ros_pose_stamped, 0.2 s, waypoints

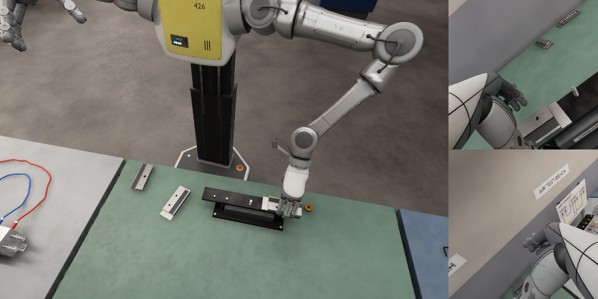R 561 -101 1511, 58 62 -53, 65 -74 -17, 104, tips 9 -10 133, 25 112 135, 7 113 135, -11 113 131. L 494 433 971, 3 1 -100, -100 -2 -3, 62, tips 12 -12 134, 25 -90 135, 6 -90 135, -11 -91 131. Camera 911 333 1727, -60 -16 -79, -27 96 2
right_pose: {position: {x: 0.5610, y: -0.1006, z: 1.5107}, orientation: {x: -0.832, y: -0.267, z: -0.425, w: 0.237}}
right_gripper: {position: 0.1037}
right_thumb: {thumb_x: 0.0088, thumb_y: -0.0099, thumb_z: 0.1331}
right_index: {index_x: 0.0249, index_y: 0.1122, index_z: 0.1349}
right_middle: {middle_x: 0.0065, middle_y: 0.1127, middle_z: 0.1354}
right_ring: {ring_x: -0.0114, ring_y: 0.1131, ring_z: 0.1314}
left_pose: {position: {x: 0.4945, y: 0.4333, z: 0.9712}, orientation: {x: -0.716, y: 0.698, z: -0.009, w: 0.014}}
left_gripper: {position: 0.0618}
left_thumb: {thumb_x: 0.0122, thumb_y: -0.0118, thumb_z: 0.1339}
left_index: {index_x: 0.0249, index_y: -0.0899, index_z: 0.1353}
left_middle: {middle_x: 0.0064, middle_y: -0.0896, middle_z: 0.1349}
left_ring: {ring_x: -0.0112, ring_y: -0.0906, ring_z: 0.1314}

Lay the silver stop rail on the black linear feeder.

right_pose: {position: {x: 0.5606, y: -0.1008, z: 1.5109}, orientation: {x: -0.831, y: -0.267, z: -0.425, w: 0.237}}
left_pose: {position: {x: 0.4936, y: 0.3964, z: 0.9970}, orientation: {x: -0.653, y: 0.752, z: -0.035, w: 0.079}}
left_gripper: {position: 0.0660}
left_thumb: {thumb_x: 0.0122, thumb_y: -0.0097, thumb_z: 0.1339}
left_index: {index_x: 0.0249, index_y: -0.0919, index_z: 0.1353}
left_middle: {middle_x: 0.0065, middle_y: -0.0926, middle_z: 0.1349}
left_ring: {ring_x: -0.0112, ring_y: -0.0926, ring_z: 0.1314}
